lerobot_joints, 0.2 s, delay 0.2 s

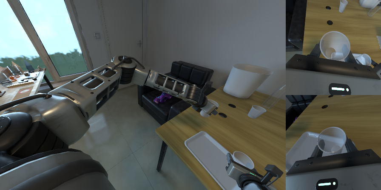R joints 23 40 -57 104 -18 -51 -105, 523 -177 54, 88 5 -46, 5 -100 0, 60. L joints 94 23 -112 85 48 -31 -118, 622 8 200, 67 -41 -62, -52 -85 0, 60. Torso joints 410. Base. Head 38 35. Camera 109 54 550, 65 50 -57, 62 -79 0
{"right_j1.pos": 22.9, "right_j2.pos": 40.3, "right_j3.pos": -57.3, "right_j4.pos": 104.1, "right_j5.pos": -18.5, "right_j6.pos": -50.8, "right_j7.pos": -105.3, "right_grip.pos": 55, "left_j1.pos": 93.9, "left_j2.pos": 22.8, "left_j3.pos": -111.9, "left_j4.pos": 84.9, "left_j5.pos": 48.1, "left_j6.pos": -30.7, "left_j7.pos": -117.8, "left_grip.pos": 55, "t1.pos": 410.1, "forward.pos": 0.0, "left.pos": 0.0, "turn_left.pos": 0.0, "pan.pos": 38.0, "tilt.pos": 35.0}

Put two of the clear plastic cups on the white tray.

{"right_j1.pos": 22.8, "right_j2.pos": 40.5, "right_j3.pos": -57.3, "right_j4.pos": 104.7, "right_j5.pos": -18.3, "right_j6.pos": -51.2, "right_j7.pos": -105.5, "right_grip.pos": 92, "left_j1.pos": 93.9, "left_j2.pos": 22.8, "left_j3.pos": -111.9, "left_j4.pos": 84.9, "left_j5.pos": 48.1, "left_j6.pos": -30.8, "left_j7.pos": -117.8, "left_grip.pos": 54, "t1.pos": 410.1, "forward.pos": 0.0, "left.pos": 0.0, "turn_left.pos": 0.0, "pan.pos": 37.9, "tilt.pos": 35.0}
